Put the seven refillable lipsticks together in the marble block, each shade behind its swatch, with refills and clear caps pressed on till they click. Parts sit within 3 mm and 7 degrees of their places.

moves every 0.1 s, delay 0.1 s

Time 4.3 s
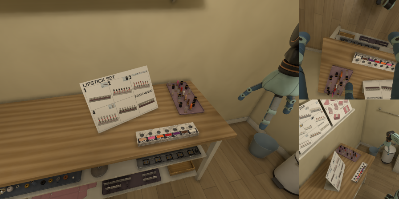C539 R599583338500600500400500503142t500418647i571541647m429541647e562517259 E502539

hold
E490511
E466536
E436568
E414592
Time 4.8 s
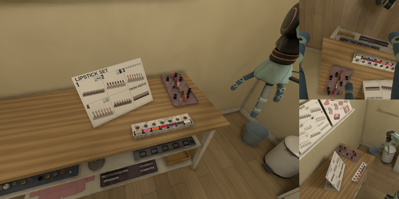C544 R591581346500600500400500496142t500418647i571541647m429541647e560515265 E498544

E409598
E425581
E454549
hold
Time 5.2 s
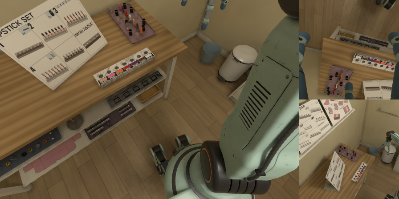C566 R544574377500600500408500461142t500418647i571541647m429541647e543508290 E477566

hold
hold
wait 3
R500499500
R500494500e500495500
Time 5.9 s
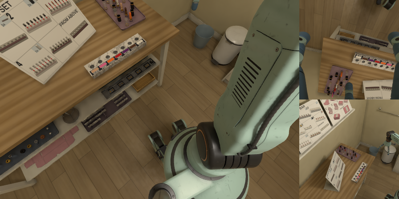C569 R537574379500600500410500457142t500418647i571541647m429541647e541507293 E474569

R500487500e500487500
R500479501e500480500
R499474501e500477500
R499473501e500477500
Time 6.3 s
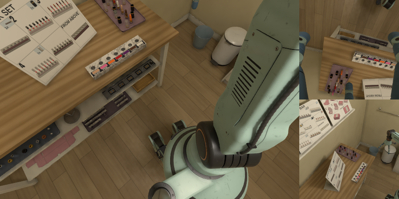C569 R537572380500600500410500457142t500418647i571541647m429541647e541507293 E474569

R500476500e500477500
R500477500e500476499
R500478501e500475499
R500481501500500500500e500475500
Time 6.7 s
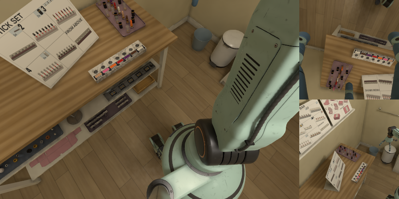C569 R537571380500600500410500457142t500418647i571541647m429541647e541506293 E474569

R500482500e500474499
R500486499e500474500
Re500481500
R501501500
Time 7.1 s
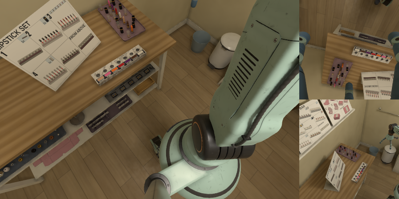C569 R536573381500600501410500457142t500418647i571541647m429541647e541505294 E474569

hold
R501498497
hold
hold
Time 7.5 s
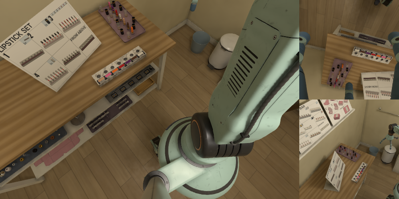C569 R537575381500600500410500457142t500418647i571541647m429541647e540505294 E474569

B501499501
B504496504
B507491507
B511486510
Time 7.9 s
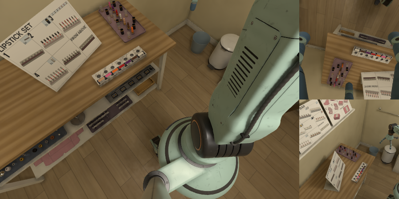C569 R537575381500600500410500457142t500418647i571541647m429541647e541505295 E474569

B515482514
B518478518
B520475520
B523472522
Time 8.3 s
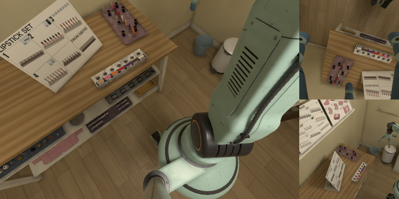C569 R537575381500600500410500457142t500418647i571541647m429541647e541505294 E474569

B525470525
B527467527
B529466528
B531464529
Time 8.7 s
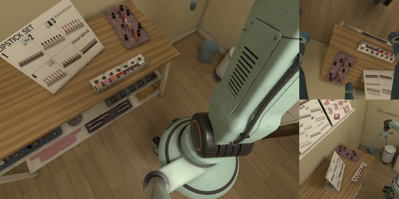C569 R536575381500600500410500457142t500418647i571541647m429541647e541505294 E474569

R500500501 B531463530
B531463530
B530464529
B529465528
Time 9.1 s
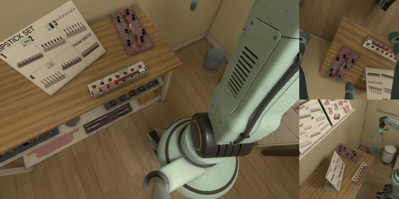C569 R537575381500600500410500457142t500418647i571541647m429541647e541505294 E474569

B528466528
B527468527
B525470524
B523473522
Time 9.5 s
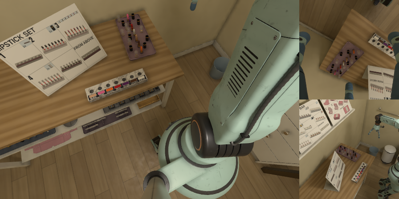C569 R536575381500600500410500457142t500418647i571541647m429541647e540505294 E474569

B520476519
B517480516
B513484513
B510487510
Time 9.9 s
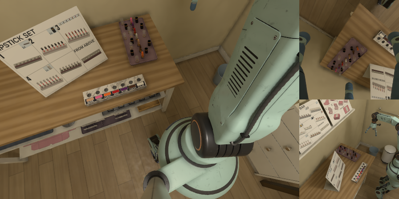C569 R536575381500600500410500457142t500418647i571541647m429541647e540505294 E474569

B506492507
B503496503
hold
B500499500
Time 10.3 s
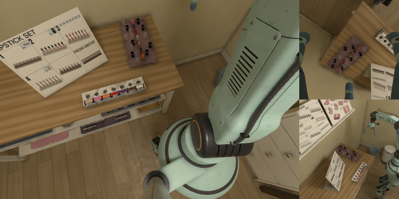C569 R536575381500600500410500457142t500418647i571541647m429541647e540505294 E474569

B501499501
B502498502
B503497503
B503496504
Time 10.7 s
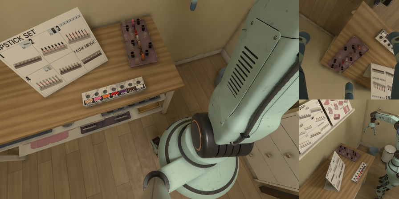C569 R537575381500600500410500457142t500418647i571541647m429541647e541505294 E474569

B504495504
B504494504
B504494504
B505494505
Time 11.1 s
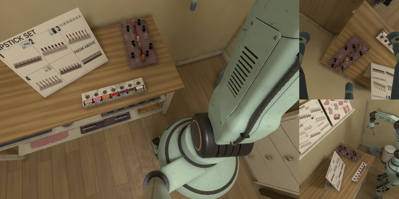C569 R537575381500600500410500457142t500418647i571541647m429541647e541505294 E474569

B506494505
B506493505
B506493506
B506492506
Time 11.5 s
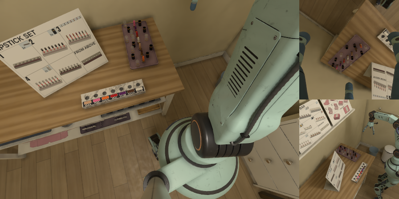C569 R537575381500600500410500457142t500418647i571541647m429541647e541505294 E474569

B506492506
B506492507
B507492507
B507492507
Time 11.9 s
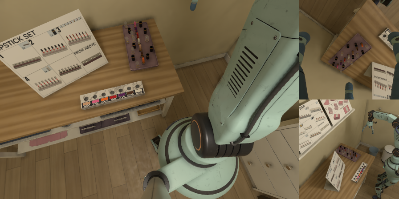C569 R537575381500600500410500457142t500418647i571541647m429541647e541505294 E474569

B507492506
B506492506
B506491507
B506492507
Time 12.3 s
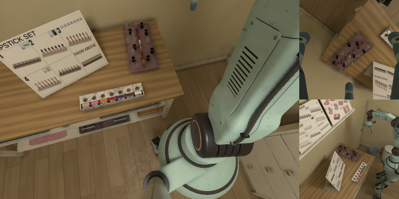C569 R537575381500600500410500457142t500418647i571541647m429541647e541505294 E474569

B506492506
B506492506
B506493506
B506494505
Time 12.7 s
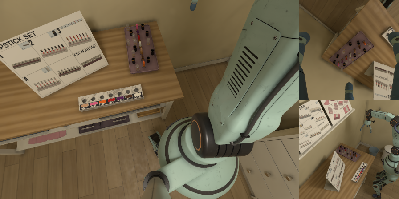C569 R537575381500600500410500457142t500418647i571541647m429541647e541505294 E474569

B505494505
B504494504
B504495504
B504496504
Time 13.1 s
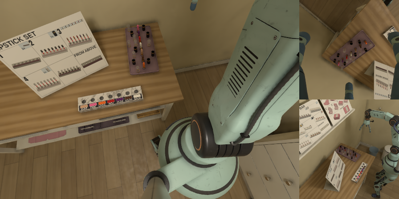C569 R537575381500600500410500457142t500418647i571541647m429541647e541505294 E474569

B503496503
B502497502
B502497502
hold
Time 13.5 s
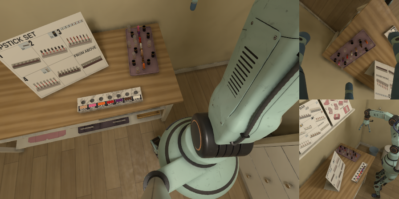C569 R537575381500600500410500457142t500418647i571541647m429541647e541505294 E474569

B501499501
hold
hold
hold
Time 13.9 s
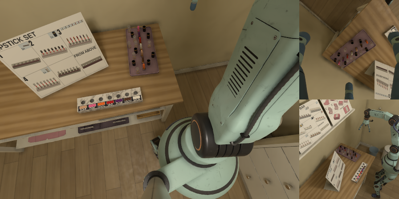C569 R537575381500600500410500457142t500418647i571541647m429541647e541505294 E474569

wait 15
E504498
E523487
E552471
E576458
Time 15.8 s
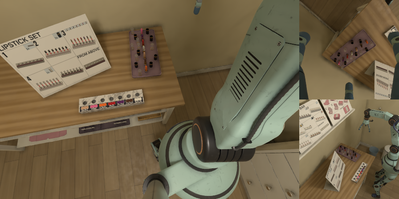C567 R544575378500600500408500461142t500418647i571541647m429541647e543505291 E477567

E582455
E565464
hold
hold
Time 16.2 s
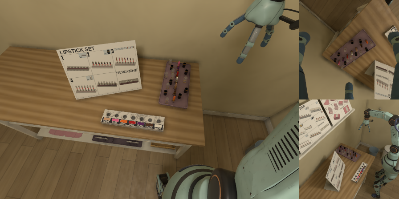C557 R586578355500600500400500492142t500418647i571541647m429541647e559508272 E495557

hold
hold
hold
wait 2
R497505501500501500500t500512500i490494500m510494500
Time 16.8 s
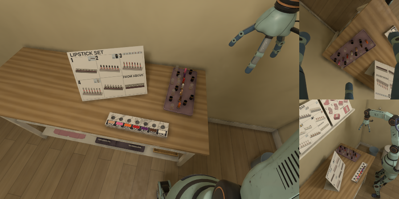C556 R590578351500600500400500495142t500418647i571541647m429541647e560509270 E497556

R494511502500503500500
R491517503500504500500t500511500i491495500m509495500
R487522504500505500500t500507499i491495499m509495499
R484528506500507500500t500506500i491495500m509495500
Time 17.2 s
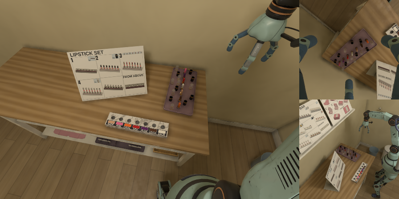C556 R587584352500600500400500500123t500431647i560535647m440535647e560509270 E497556

R481534507500509500500t500505500i491495500m509495500
R480537507500509500500t500506500i490494500m510494500
R480536506500509500500t500507500i490494500m510494500
R480536506501509500500t500508500i490494500m510494500
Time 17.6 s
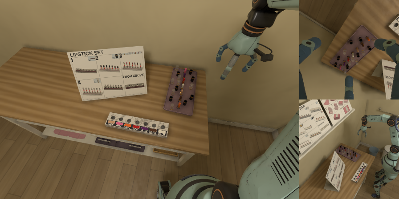C556 R579599355501600500401501513100t500438647i549528647m451528647e559510274 E497556

R479537506501508500500t500508500i490494500m510494500
R479536507500508501500t500508500i490494500m510494500
R481534506500509501500t500508500i489494500m511494500
R484530505500508500500t500508500i489494500m511494500
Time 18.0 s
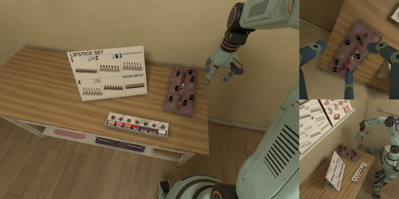C556 R570614358500600499403500525076t500448647i537521647m463521647e557513280 E497556

R486526504500506500500t500511500i489494500m511494500
R490519504501504500500t500512500i495497500m505497500
R493513503501503500500t500512500i495497500m505497500
Rt500512500
